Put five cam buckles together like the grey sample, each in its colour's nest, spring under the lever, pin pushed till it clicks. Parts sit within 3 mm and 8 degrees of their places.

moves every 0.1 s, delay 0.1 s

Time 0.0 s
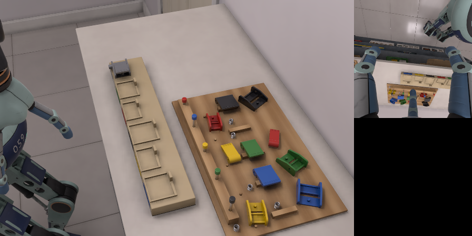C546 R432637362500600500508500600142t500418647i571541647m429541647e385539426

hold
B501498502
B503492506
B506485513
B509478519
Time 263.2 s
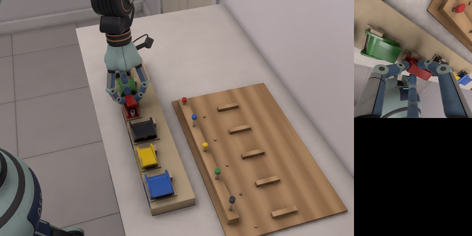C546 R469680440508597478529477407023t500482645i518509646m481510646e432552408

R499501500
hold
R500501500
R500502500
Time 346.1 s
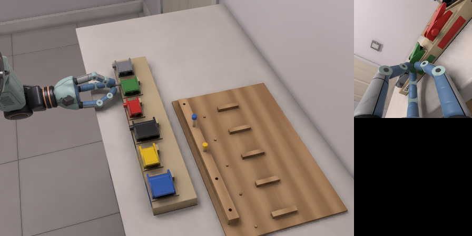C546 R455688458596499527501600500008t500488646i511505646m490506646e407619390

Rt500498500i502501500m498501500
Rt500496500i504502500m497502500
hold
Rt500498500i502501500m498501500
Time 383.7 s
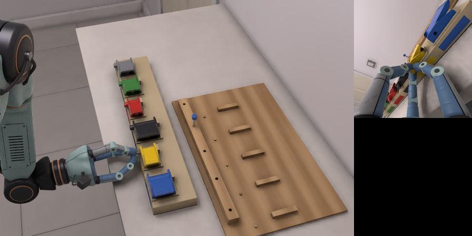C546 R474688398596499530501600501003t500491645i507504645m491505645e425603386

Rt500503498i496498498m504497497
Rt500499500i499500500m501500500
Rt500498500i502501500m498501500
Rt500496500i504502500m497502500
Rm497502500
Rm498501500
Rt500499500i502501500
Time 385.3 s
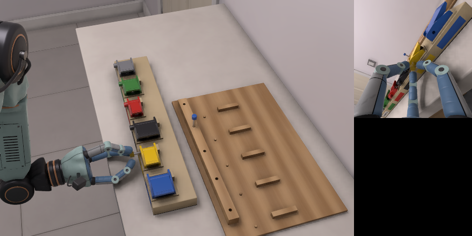C546 R471688397595499530501600501018t500483647i515509647m485509646e422603386

R494500498
R496501499
hold
hold
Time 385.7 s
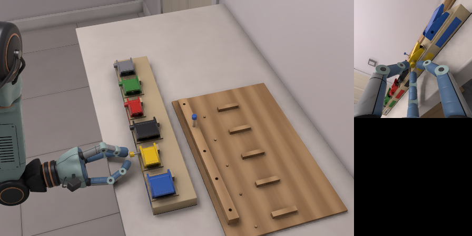C546 R469688397596499530501600501018t500483647i515509647m485509646e420603387

hold
Rt500505500i495497500m503498500
hold
Rt500505500i495497500m504498500
Rt500505500i495497499m504498500
Rt500505500i495497499m504498500
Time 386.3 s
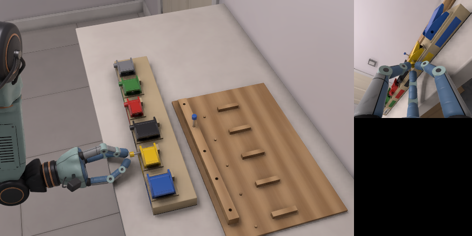C546 R469688397596499530501600501009t500488647i510506647m489507646e420603386

Rt500505500i495497500m504498500
Rt500505500i496498500m504497500
Rm504497500
Ri497498499m505497500
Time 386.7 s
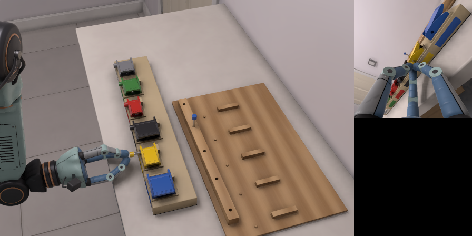C546 R469688397596499530501600501000t500493648i507504648m492505647e420603386

R501499501t500508496i490494494m508495495
R502499501t500516491i480488487m518489487
R503499501t500523486i472484478m525485479
R505500502t500521486i474484479m524486480
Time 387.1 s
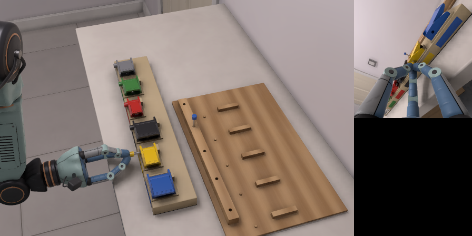C546 R469688397596499530501600501000t500494647i505504647m494504647e421603386

R507500502t500519488i476486482m522488483
R508500502t500519488i476485481m522487483
R509500502t500520487i475485480m523486482
R509500503t500521487i474484479m524486481
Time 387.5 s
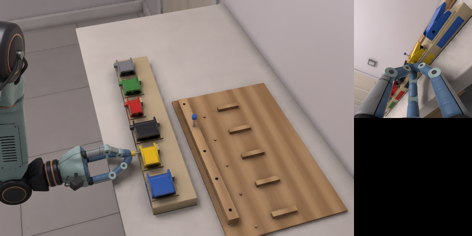C546 R471688397595499530501600500000t500495647i505504647m494504646e423603386

R509499503t500521486i473484478m525485480
R507499503t500522485i472483477m525485479
R506500502t500523485i471483476m526484478
Rt500524484i470482474m527484477
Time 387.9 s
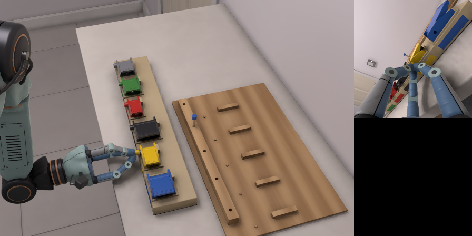C546 R473688398595499530501600500000t500495647i505504647m495504646e425603386

hold
hold
R504500502
R505499502
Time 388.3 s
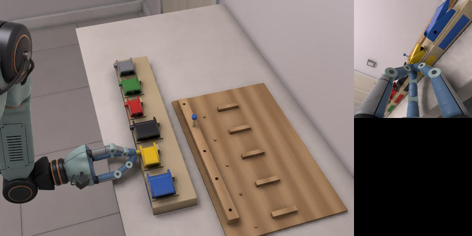C546 R473688398596499530501600500000t500495647i505504647m495504646e425603386

R505499502
R505500502
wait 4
R506500502
hold
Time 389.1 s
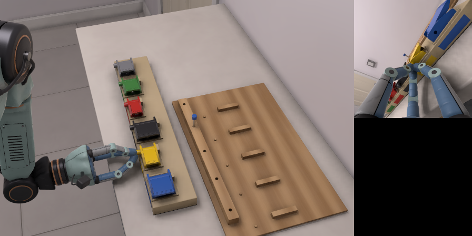C546 R473688398595499530501600500000t500495647i505504647m495504646e425603386

Rt500521487i474484479m524486481
Rt500518489i477486483m520488485
Rt500514492i482488487m516490489
Rt500510495i487491492m510493494
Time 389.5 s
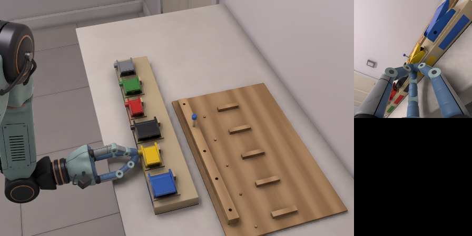C546 R474688398596499530501600500000t500495647i505504647m495504646e426603386

Rt500507497i491494495m507495496
Rt500508496i490493494m508495495
Rt500509495i488493493m509494495
Rm509494494
R500499501t500504496i493496494m505497496
R497498500t500494499i504502498m495502499
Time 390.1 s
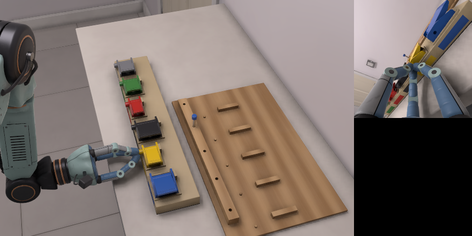C546 R474688398596499530501600500000t500494647i506504647m494504646e426603386

R492497498t500488500i511506499m490506500
R488496497t500488500i511506500m490506501
R488492497
R490489497
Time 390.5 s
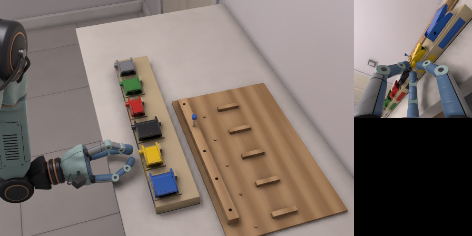C546 R470685398595499530501600501021t500481646i516509646m484509647e422600385

R494487495501503500500
R498485494502505500500
R506484492503511501500
R514484490505517502500
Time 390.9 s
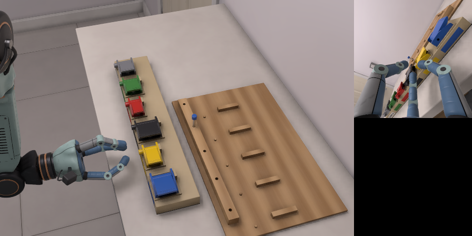C546 R470679395598499521501600503024t500480646i517510646m483510647e420594383

R519485489506521503500
R522484489508523504500
R521484489509524505500
R519486489509524505500
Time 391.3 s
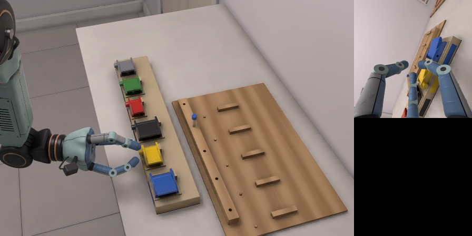C546 R479673389599504488498599515024t500480646i517510646m483510647e425585378

R517487490510524505500
R515488491511523506500
R512490493512523507500
R510492494512522507500
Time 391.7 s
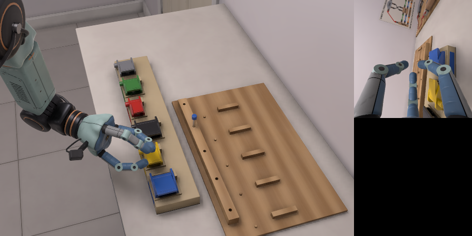C546 R485668384588518456497595532024t500480646i517510646m483510647e432579372

R509493497512521507500
R509494500513520507500
R508495502515520507500
R507496504515520508500
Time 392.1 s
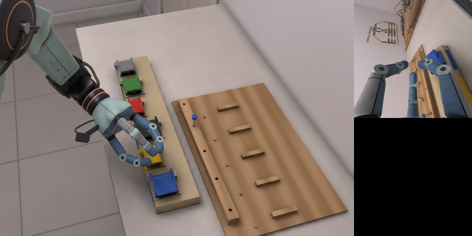C546 R488666383568537437500586551024t500480646i517510646m483510647e438575368

R506496508516520507500
R507497512517519507500
R508498515517518507500
R508499517517517507500
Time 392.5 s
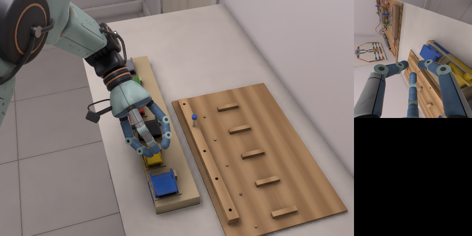C546 R490665388544560433508572569024t500480646i517510646m483510647e444574364

R509500519519517506500
R511501522519516506500
R513501525520516506500
R515503527521516505500
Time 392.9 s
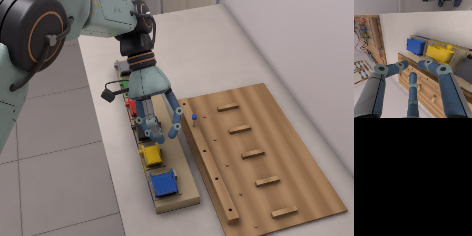C546 R494666398521581445522551583024t500480646i517510646m483510647e450575362

R517504528521515504500
R519506529521514504500
R521507530522514503500
R523507530523513502500
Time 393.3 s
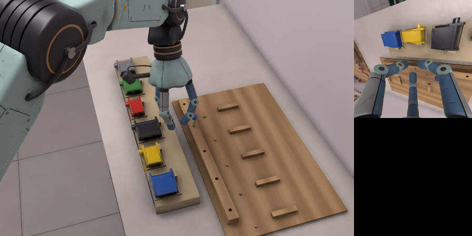C546 R501669411506595470539526588024t500480646i517510646m483510647e457578360

R523507528522512502500
R521507524519511502500
R516506517514508501500
R510504511509505500500
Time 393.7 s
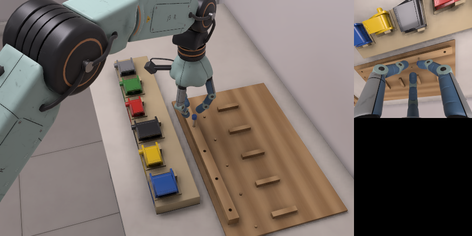C546 R510671423500600496553503585024t500480646i517510646m483510647e462581358

R505502505
hold
hold
hold
R499501500
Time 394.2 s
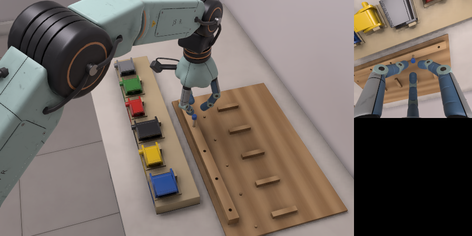C546 R511672424500600500555500584024t500480646i517510646m483510647e463581357

R499503500501500500500
R500507500
R500509500
R500511501500499501500
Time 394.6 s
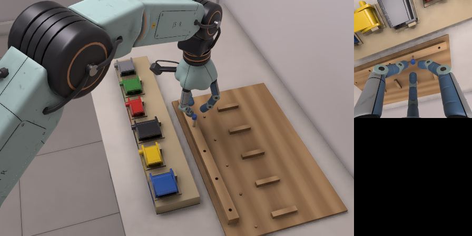C546 R511675424500600500555499584024t500480646i517510646m483510647e463581358

R500511501
R500511501
R500510500
R501508500
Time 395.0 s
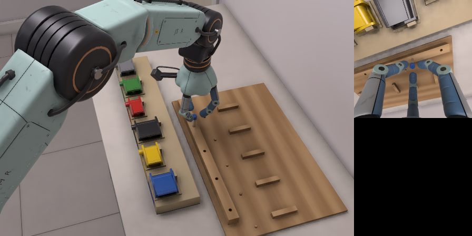C546 R511679424500600500554500584024t500480646i517510646m483510647e464584359

R501507500
R500505500
R500504500
hold
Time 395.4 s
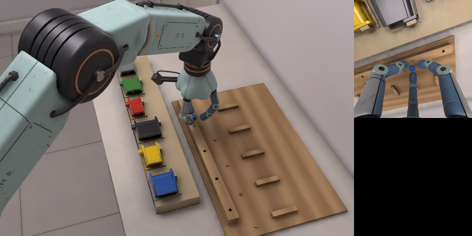C546 R511681424500600500554500584024t500480646i517510646m483510647e465585359

hold
hold
R499500499t500505500i496498500m505497500
R499500498
Rt500505500i496497500m505497500
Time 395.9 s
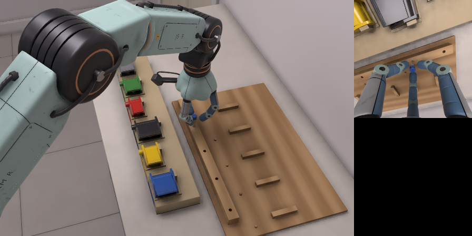C546 R511682424500600500554500584017t500484646i515509647m486508647e465584359

Rt500505500i496497500m505497499
Rt500504500i496497500m505497499
Rt500505500i496498500m505497500
Rt500502499i496498498m503498498
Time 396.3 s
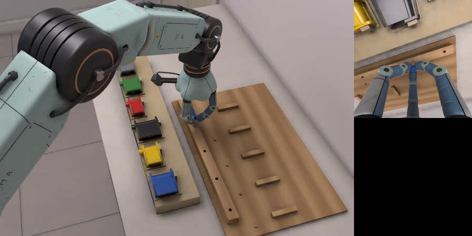C546 R511681424500600500554500584010t500488647i512507647m489506647e465584359

Rt500506496i491495494m508495494
Rt500510494i486492491m513492491
hold
hold
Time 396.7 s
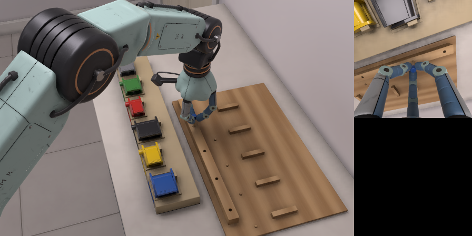C546 R511682424500600500554500584008t500488646i511506646m490505646e465584359

hold
R500499500
R499498500
R499497500
R500496500
R501495501
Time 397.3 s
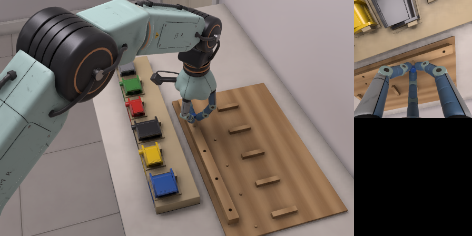C546 R511680424500600500554500584008t500488646i511506646m490505646e464584359

R500494501
R499494500
R500494500
R500494500
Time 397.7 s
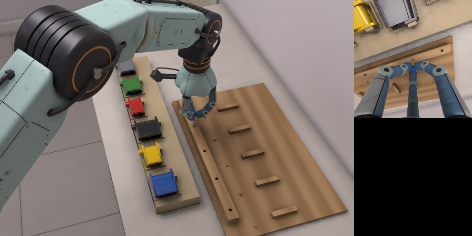C546 R511678424500600500554500584008t500488646i511506646m490505646e464583358

R500493500
R499493500
R499494500
R500496500
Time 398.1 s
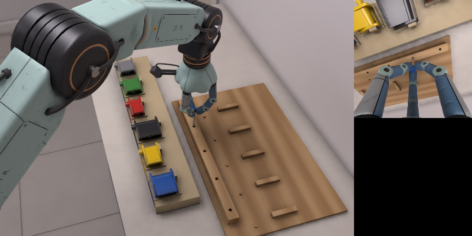C546 R511675424500600500554500584008t500488646i511506646m490505646e463582358

R500497500
R500498500
hold
hold
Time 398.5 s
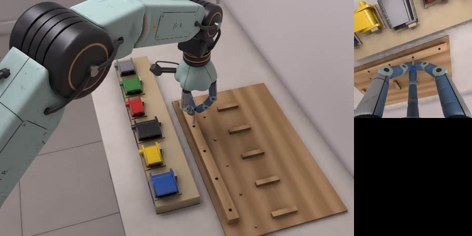C546 R511674424500600500554500584008t500488646i511506646m490505646e463581358

hold
R499498499
R498497498499500500500t500510495i488492493m513494493
R495494494496498500500
R490492489493497500500
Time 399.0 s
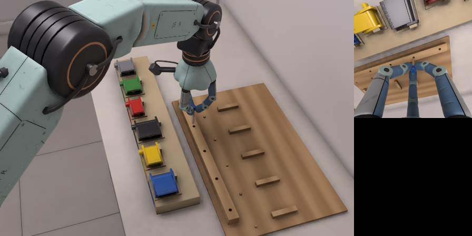C546 R510673423500600498553502585008t500489646i511506646m491506646e463580357

R485490482489495500500
R481489477485493500500
R479490475483492500500
R479491474482492500500
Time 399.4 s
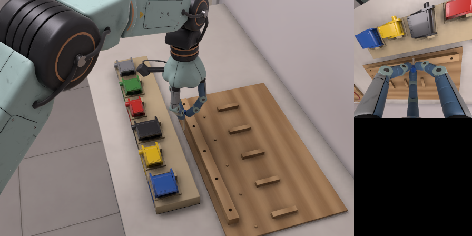C546 R501668412502597476544521587008t500489646i511506646m491506646e458577357

R479492473482492499500
R481492473482492498500
R483492473482491498500
R484493473483490498500
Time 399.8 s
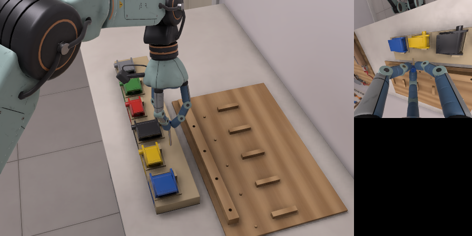C546 R494664401508589455535540585008t500489646i511506646m491506646e453573358

R485494473483490498500
R487496474483490498500
R488498474483490497500
R489500475484490496500
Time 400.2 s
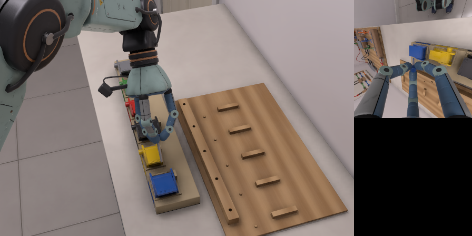C546 R489662388520575437524558577008t500489646i511506646m491506646e448571359

R489501476484489496500
R489501477485488496500
R491502480486488496500
R493503482486488496500
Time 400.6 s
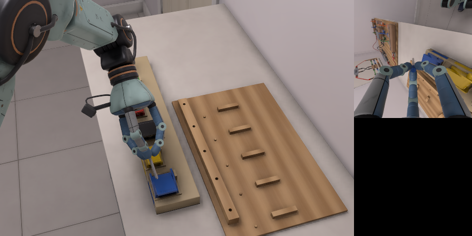C546 R485662378536558427516573566008t500489646i512506646m491506646e444570360

R494505484486488496500
R495506485487487495500i487493492m511493493
R496506487487486495500
R496507489488486496500
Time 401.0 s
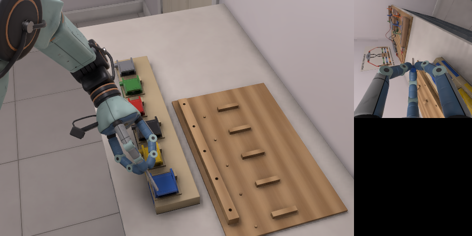C546 R483664372554540426509584553007t500489646i511506646m490505646e440571363

R496508491488486495500
R496508492489486495500
R496507493489485496500
R496507494490485496500
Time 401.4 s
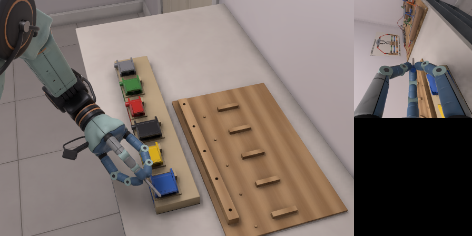C546 R482667368572524435505592539007t500488646i511506646m490505646e436575368

R495508496490484496500
R495508497491484496500
R495508499492484496500
R494509500492484496500
